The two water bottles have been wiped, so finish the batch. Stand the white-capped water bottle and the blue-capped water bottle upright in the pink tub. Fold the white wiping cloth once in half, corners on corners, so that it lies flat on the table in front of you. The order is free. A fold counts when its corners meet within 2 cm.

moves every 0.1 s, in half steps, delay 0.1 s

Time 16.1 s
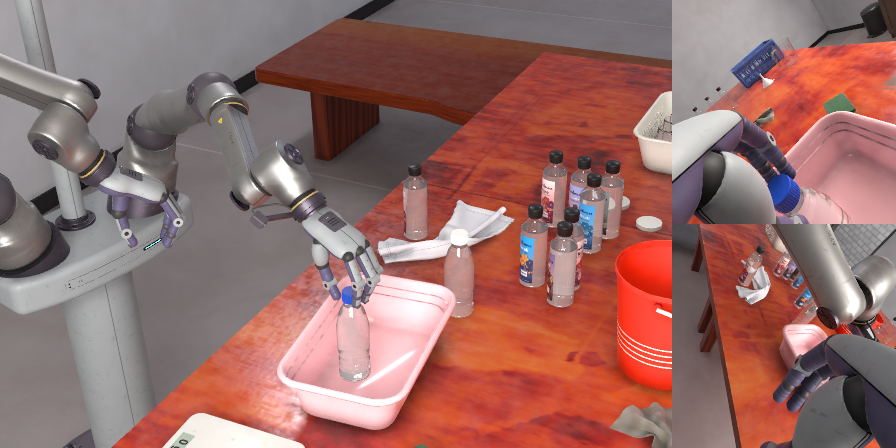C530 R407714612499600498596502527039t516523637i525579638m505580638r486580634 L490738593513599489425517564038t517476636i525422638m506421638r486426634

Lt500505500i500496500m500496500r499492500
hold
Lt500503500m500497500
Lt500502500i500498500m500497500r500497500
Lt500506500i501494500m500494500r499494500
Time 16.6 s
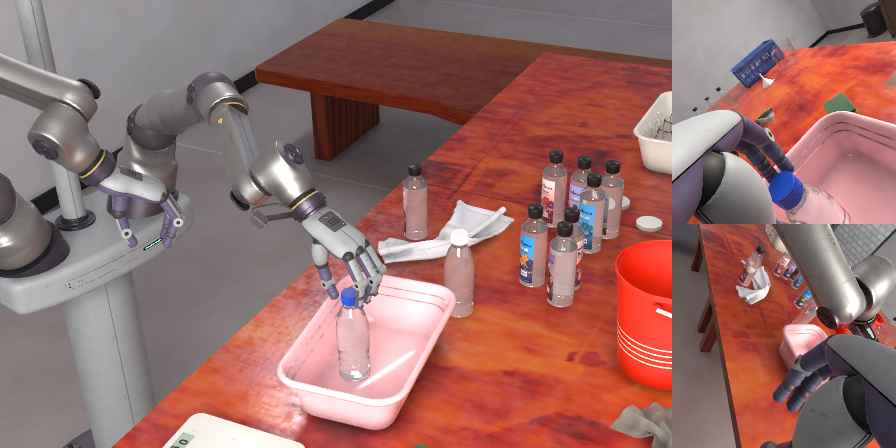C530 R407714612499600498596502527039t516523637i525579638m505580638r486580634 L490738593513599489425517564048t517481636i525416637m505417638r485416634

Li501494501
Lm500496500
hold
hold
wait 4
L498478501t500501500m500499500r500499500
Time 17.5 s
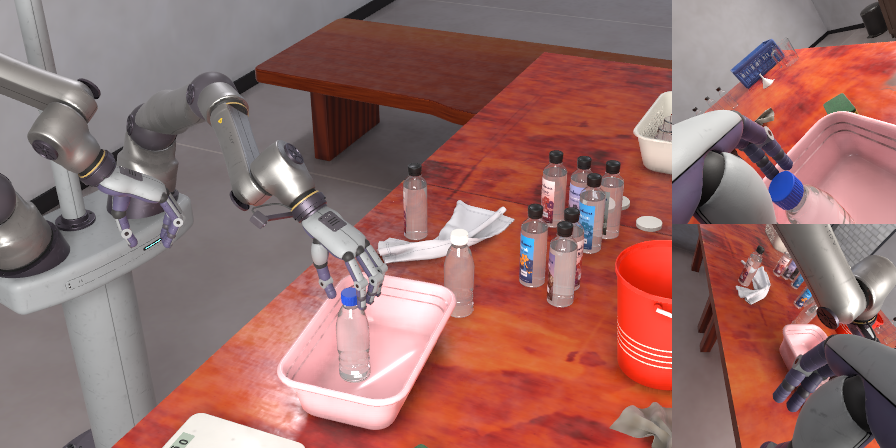C530 R407714612499600498596502527039t516523637i525579638m505580638r486580634 L490738593513599489425517564060t517486636i526410638m505410638r485410634

L498456504t500503500i500498500m500498500r500497500
L500440510499498498500m500498500
L510440517500496500500m500498500
L535456537500490500500i500499500r500499500
L558478554500486500500t500501500i500499500m500498500r500499500
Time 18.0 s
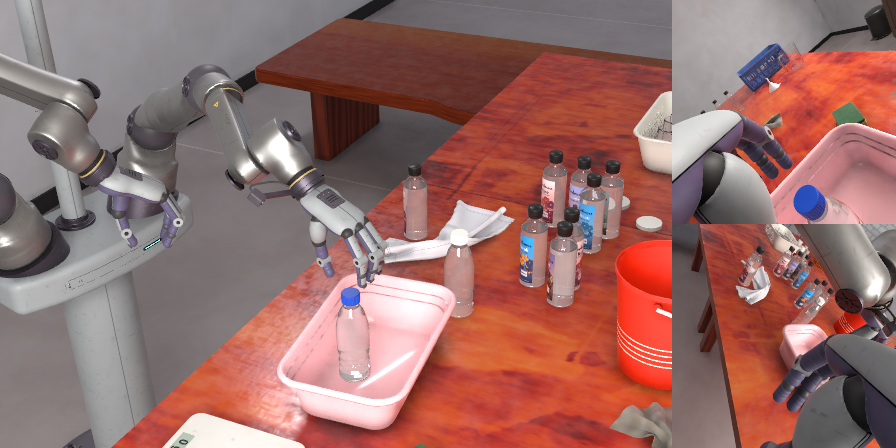C530 R407714612499600498596502527039t516523637i525579638m506580638r486580634 L491726595513598489424517563064t517489636i526408638m506408638r485408634

L572490564500484500500m500499500r500499500
L571494562500482500500t500502500i500499499m500499500r500498500
L573496565500482500500
L573496565500482500500i500499500m500499500
L575498564500482500500
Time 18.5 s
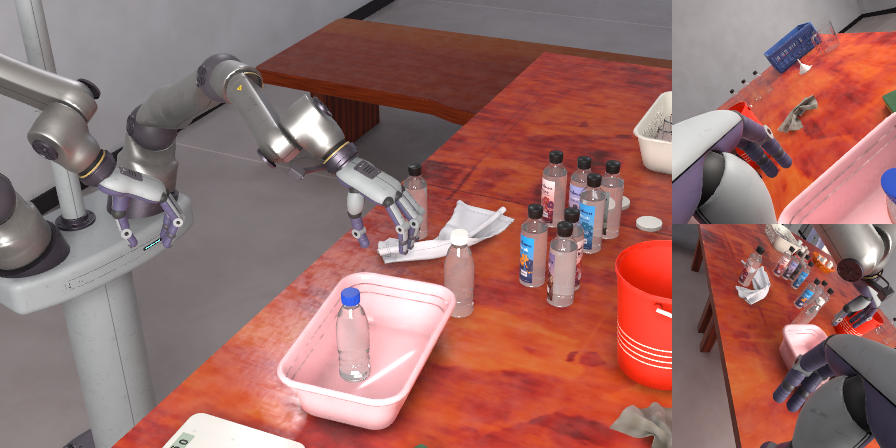C530 R407714612499600498596501527039t516523637i525579638m506580638r486580634 L510722611515598491415517550067t517491636i526407638m505407638r484406634

L574498562500484497500t500501500i500499500m500499500r500499500
L570502560500486497500i500499500
L564504557500488500500
L561512552500492500500
L556518546500496497500
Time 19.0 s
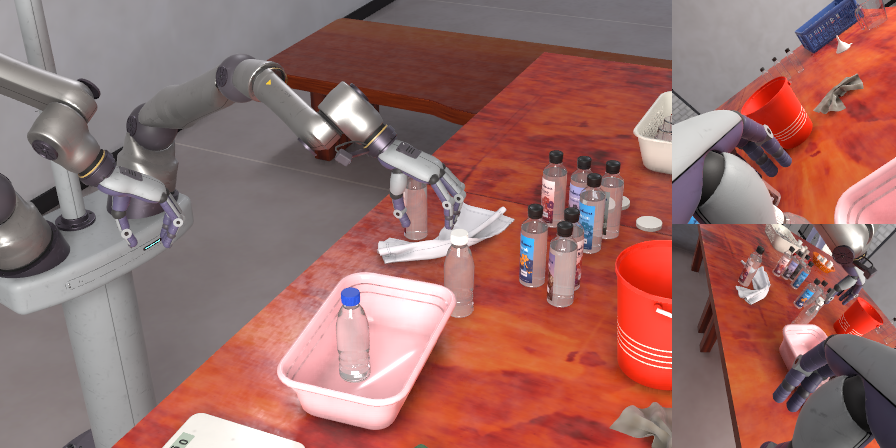C530 R407714612499600498596501527039t516523637i525579638m505580638r486580634 L529722629516598493409518538069t516491637i526406638m505406638r484405634

L547518537
L537516530
L522508516499500498500
hold
L500500500
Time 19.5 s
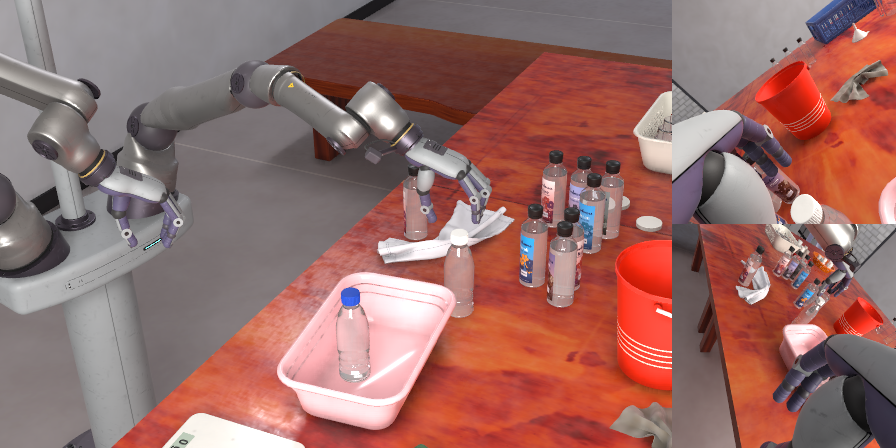C530 R407714612499600498596501527039t516523637i525579638m506580638r486580634 L541727638518598493409519536069t516492637i526405638m506406638r484405634

hold
hold
L502514499t500499500i500501500r500502500
L503528498t500497500i500503500m500503500r500503500
L504534499t500495500m500501500
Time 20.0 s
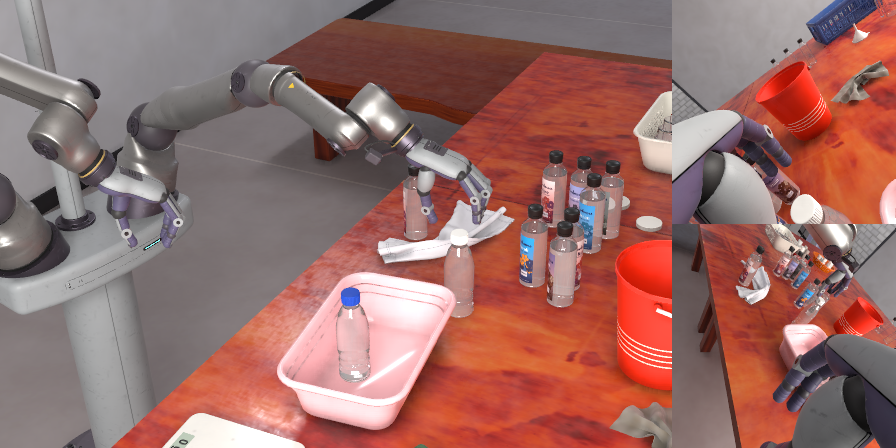C530 R407714612499600498596501527039t516523637i525579638m505580638r486580634 L541728638518598493409519536069t516491637i526406638m505406638r484405634

L504536499t500488500i500506500m500503500r500503500
L503536498t500499500i500501500m500500501
L503532498t500492500i500506500m500504500r500502500
L503520500t500504500i500501500m500502500
Lt500503500i500499500
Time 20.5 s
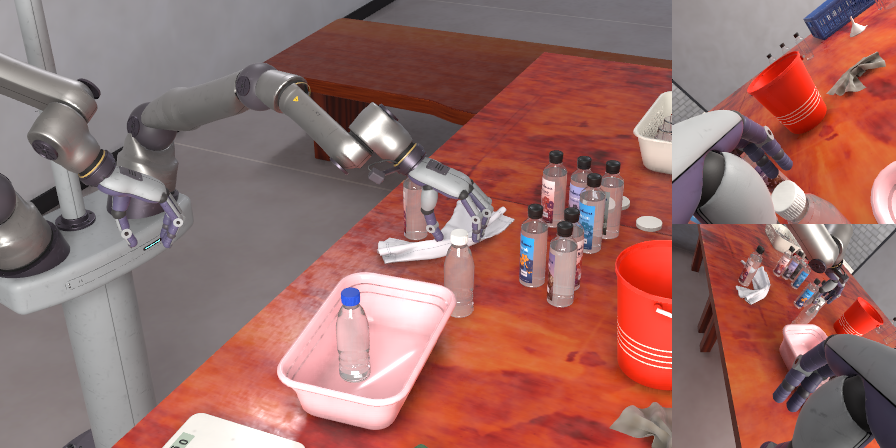C530 R407714612499600498596501527039t516523637i525579638m505580638r486580634 L542737637518598493409519536058t516484637i526411638m505408638r485409634

Li500498500
Lt500497500i500503500m500503500r500503500
Lt500495500i500505500m500505500r500505500
Lt500495500i500505500m500505500r500505500
Lt500496500i500505500m500505500r500505500
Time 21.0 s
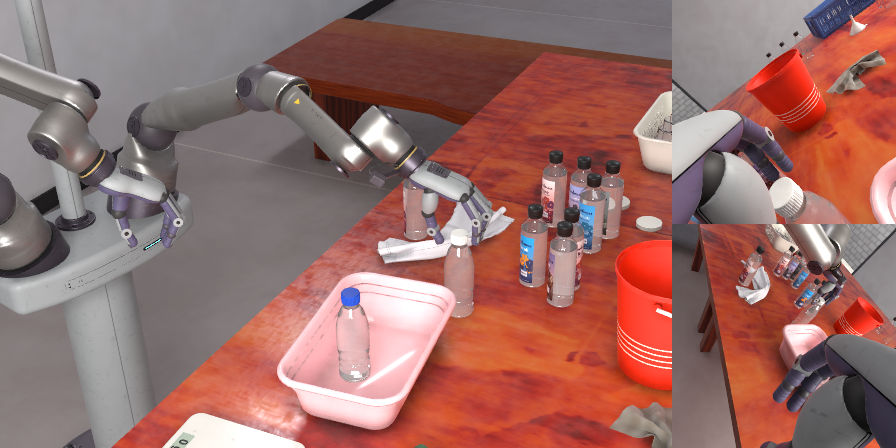C530 R407714612499600498596502527039t516523637i525579638m506580638r486580634 L542738637518598493409519536054t517483637i526414638m505413638r485412634

Lt500496500i500505500m500505500r500505500
Li500505500m500505500r500505500
Lt500496500i500505500m500505500r500505500
Lt500496500i500505500m500505500r500505500
Lt500496500i500505500m500505500r500505500
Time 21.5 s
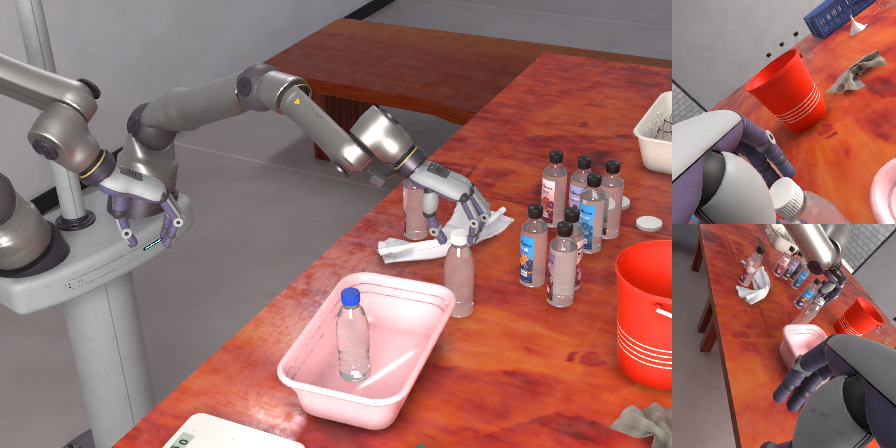C530 R407714612499600498596502527039t516523637i525579638m506580638r486580634 L542738637518598493409519536040t517478637i525421638m506421638r486420634

Lt500496500i500505500m500505500r500505500
Lt500496500i500505500m500505500r500505500
Lt500496500i500505500m500505500r500505500
Lt500496500i500505500m500505500r500505500
Lt500494499i500503499m500502499r500505500
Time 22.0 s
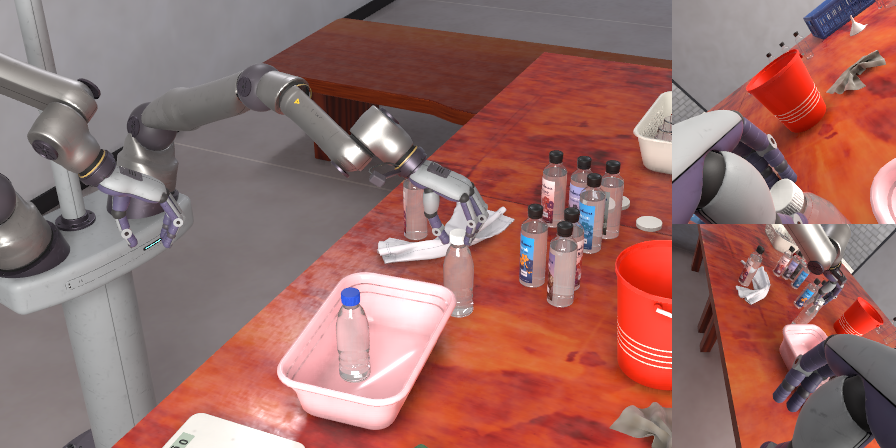C530 R407714612499600498596502527039t516523637i525579638m506580638r486580634 L542738637518598493409519536028t517473637i524429638m505428638r486428634

Lt501479494i499510496m500505497
Lt503466487i499518493m500509495r500502500
Lt503466487i498519493m500511495
Lt502475492i499516495m500511496r500502500
Lt502477492
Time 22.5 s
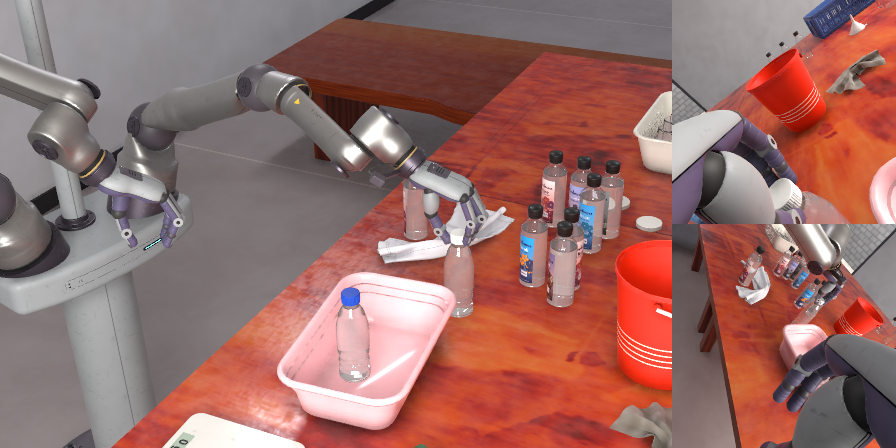C530 R407714612499600498596502527039t516523637i525579638m505580638r486580634 L542738637518598493409519536023t517468636i524430638m506427638r487433634

hold
Lt502476492i499515495
L500496500
L498480501
L497462502499498498500
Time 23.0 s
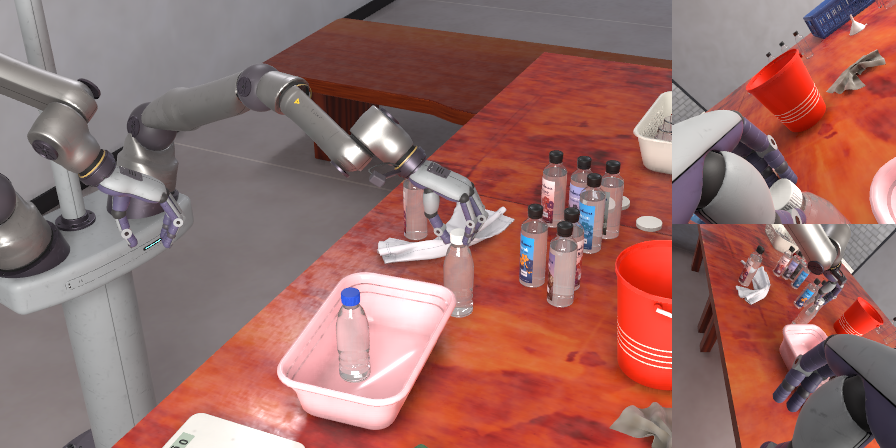C530 R407714612499600498596502527039t516523637i525579638m505580638r486580634 L542738637518598493409519536023t517469636i524430638m506428638r487435634

L494446505t503472490i499517494m500512496
L488438507t503468488i498519493m500513495
L476430511500502500500t504465486i498521492m500514494
L469432515501504502500
L472440516
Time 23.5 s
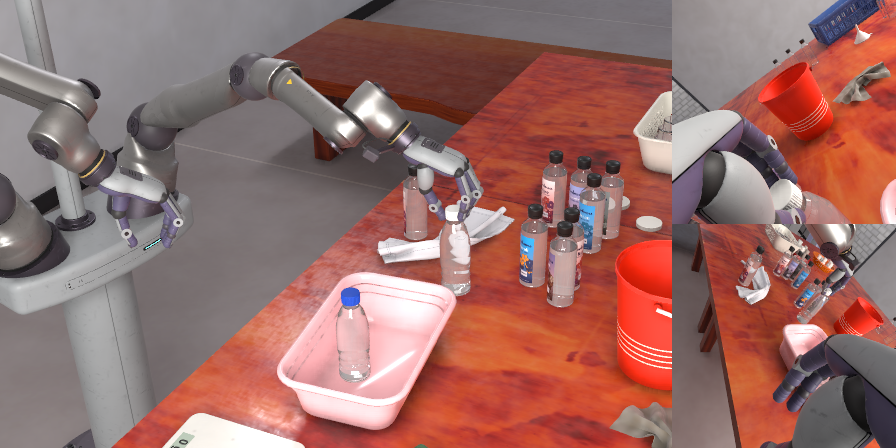C530 R407714612499600498596502527039t516523637i525579638m506580638r486580634 L539724639518598492409520536023t517469636i524431638m505428638r487435634

L478454511500502500500
L488474507
hold
hold
hold
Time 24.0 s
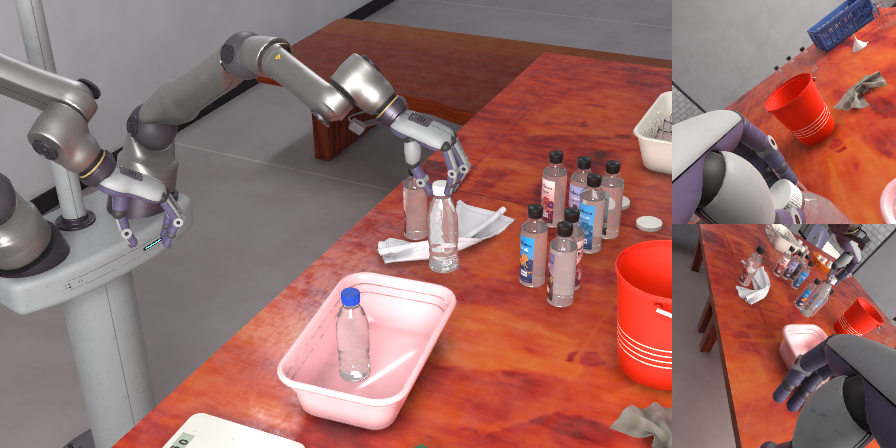C530 R407714612499600498596502527039t516523637i525579638m505580638r486580634 L534714642518598492409520537022t517469636i524431638m505428638r487435634

hold
hold
hold
hold
hold
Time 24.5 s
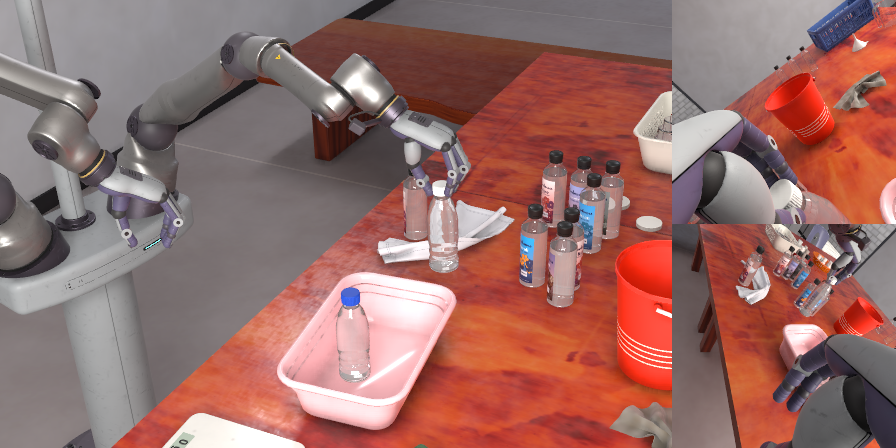C530 R407714612499600498596502527039t516523637i525579638m506580638r486580634 L534714642518598492409520537022t517469636i524431638m506428638r487435634

hold
hold
hold
L482488489500504500500
L461478474500508500500
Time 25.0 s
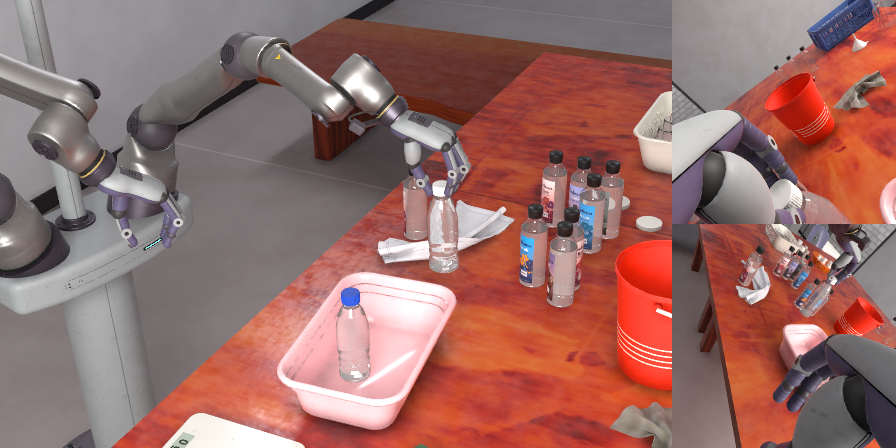C530 R407714612499600498596502527039t516523637i525579638m505580638r486580634 L534714642518598492409520537022t517469636i524431638m506428638r487435634

L440472460500510500500
L430474450500512500500
L423480440500514500500
L424492434500514500500
L426502430501514502500
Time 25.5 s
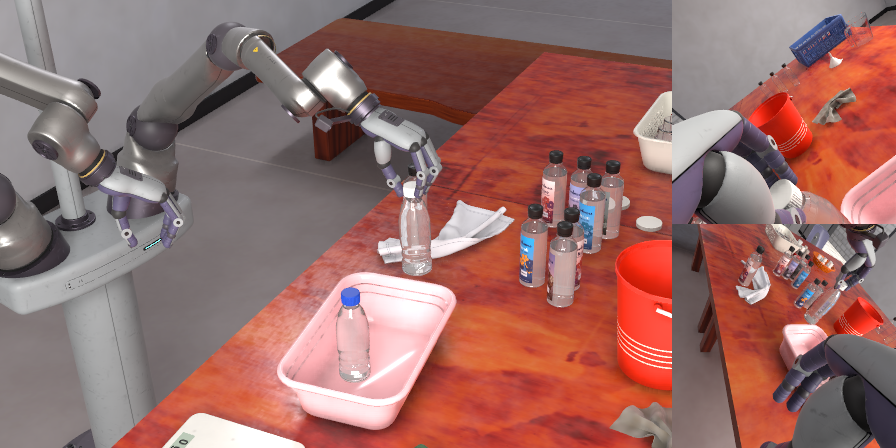C530 R407714612499600498596502527039t516523637i525579638m505580638r486580634 L518708630517598490413520546022t517469636i524431638m505428638r487435634

L430512432500514500500
L445534446500512500500
L461558461500508500500
L478572477500504500500
L490572490498504501500
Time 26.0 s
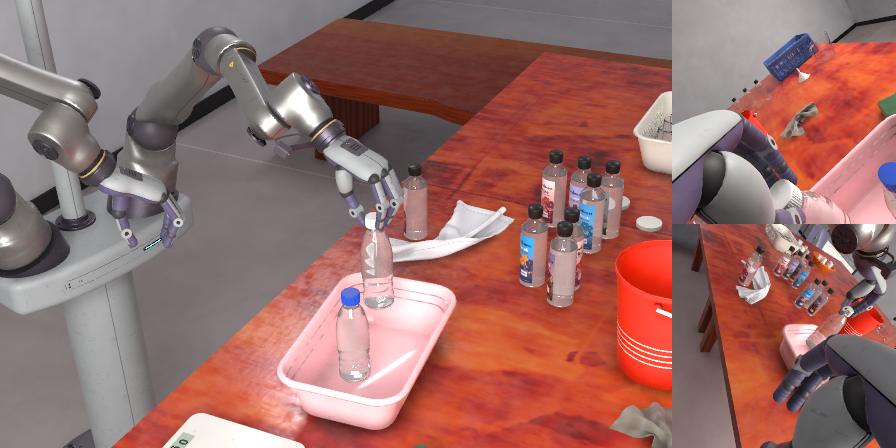C530 R407714612499600498596502527039t516523637i525579638m506580638r486580634 L502716614516598489419519556022t517469636i524431638m506428638r487435634

L495564496
L496548498
L499536498500500500500
L500530500
L501526502
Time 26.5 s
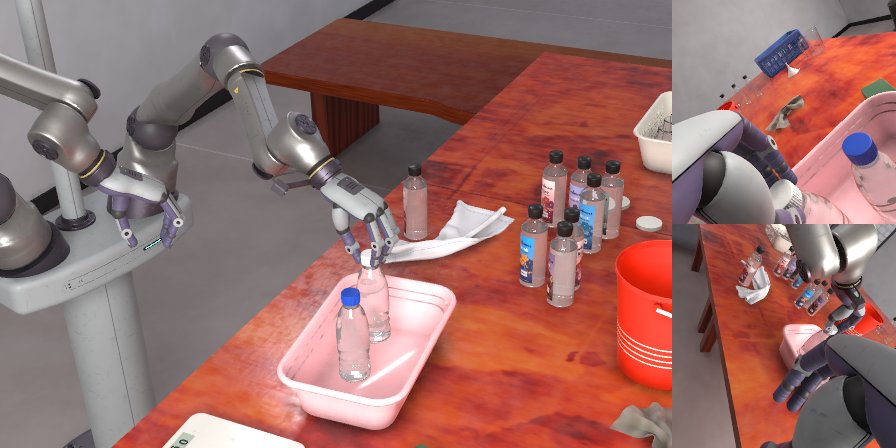C530 R407714612499600498596502527039t516523637i525579638m505580638r486580634 L500732612516598489420519557022t517469636i524431638m505428638r487435634

L501526502
L500516500
L499506498t503474491i499515495m500511496
Lt501491498i500505499m500504499
L498504501t500501500i500499500m500499500r500499500
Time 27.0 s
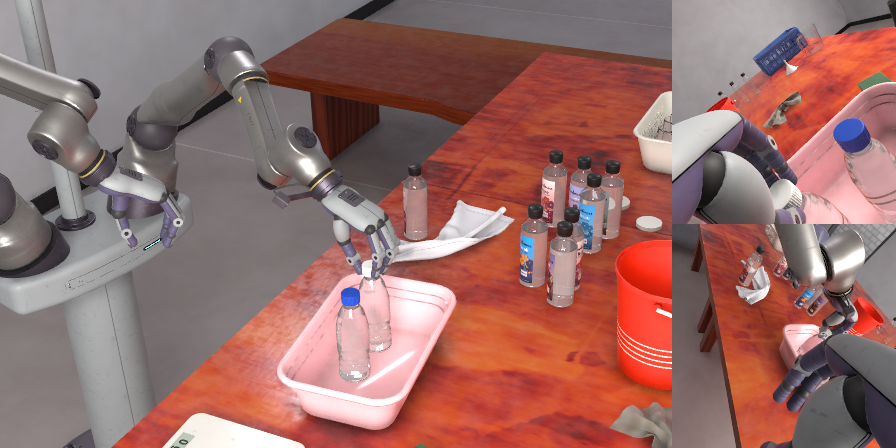C530 R407714612499600498596501527039t516523637i525579638m506580638r486580634 L500737612516598488420520557022t517469636i524431638m506428638r487435634

Lt500501500i500499500m500499500r500498500
Lt500501500i500499500m500498500r500497500
Lt500502500i500499500m500498500r500497500
Lt500506500i501495500m500495500r499493500
Lt500505500i501494499m500495499r499490500
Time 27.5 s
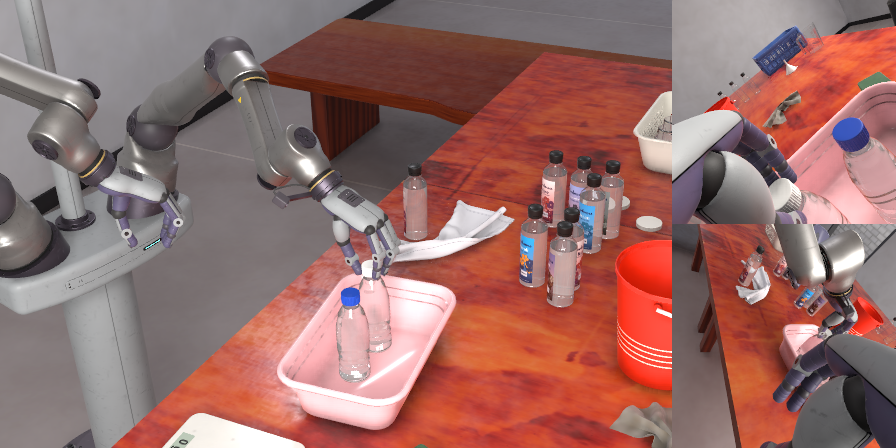C530 R407714612499600498596502527039t516523637i525579638m506580638r486580634 L500737612516598489420519557028t517471637i524428638m506425638r487432634

Lt500503500m500497499
Li500498500
Lt500503500i500497500m500498500r500495500
Lt500505500i501494500m500495500r499494500
hold
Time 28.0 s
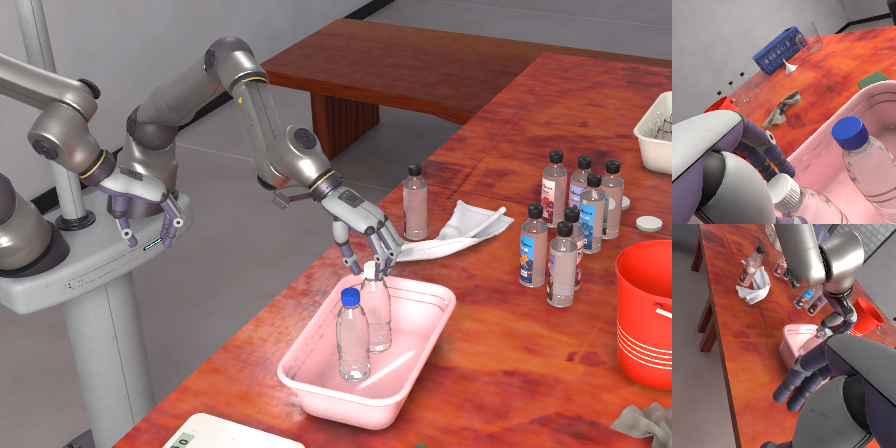C530 R407714612499600498596502527039t516523637i525579638m505580638r486580634 L500738612516598489420519557039t516476637i525422638m506420638r486421634

hold
Lt500503500i500498500m500498500r500497500
Lt500507500i501494500m500495500r499493500
hold
hold
